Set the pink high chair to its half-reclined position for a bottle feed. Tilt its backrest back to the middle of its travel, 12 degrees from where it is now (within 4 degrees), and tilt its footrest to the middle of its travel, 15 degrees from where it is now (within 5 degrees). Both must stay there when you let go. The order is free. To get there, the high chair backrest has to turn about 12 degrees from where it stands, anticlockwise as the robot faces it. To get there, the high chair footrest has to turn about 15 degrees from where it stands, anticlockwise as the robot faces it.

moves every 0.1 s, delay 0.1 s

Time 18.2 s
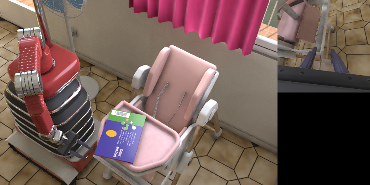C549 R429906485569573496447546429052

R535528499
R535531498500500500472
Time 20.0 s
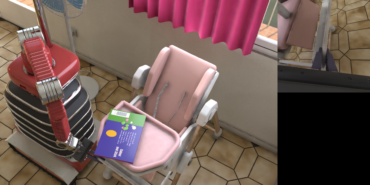C549 R446919484567574493445543428012

R500481501490500507500
R500482501491500507500
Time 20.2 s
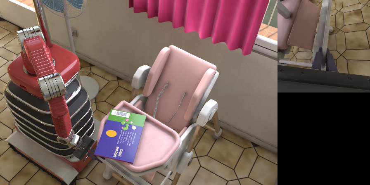C549 R446916484563576488443535425012

R500485502492500506500
R500488502494500505500
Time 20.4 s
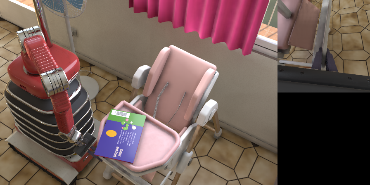C549 R446913484560578483442528424012

R500491502496499504500
R500494502497499502520
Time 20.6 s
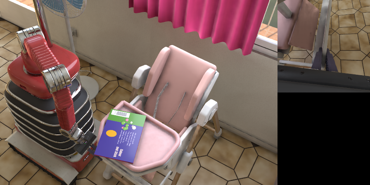C549 R446911484558579481441525423012

hold
R500497502499500501500
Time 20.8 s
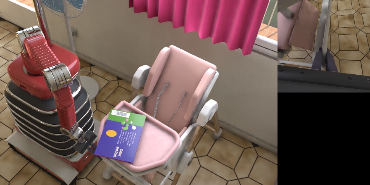C549 R446911484558579481441524423014

hold
hold
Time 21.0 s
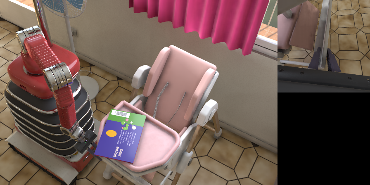C549 R446911485557579480441523423032

hold
hold
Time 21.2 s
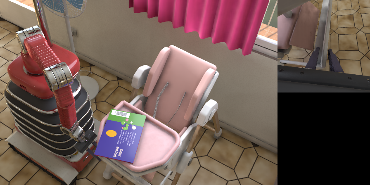C549 R446911485557579480441523423032

hold
hold
